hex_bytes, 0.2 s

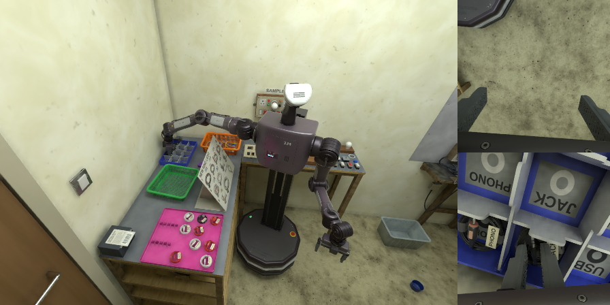R -467 986 1333, -14 98 10, 22 13 -97, 15. L 510 1037 549, 0 100 0, 89 0 -46, 110. Base. Camera 1818, 0 59 81, 100 0 0

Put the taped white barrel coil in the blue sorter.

7F67F27A2800800800DC8800800800800800800000800800800
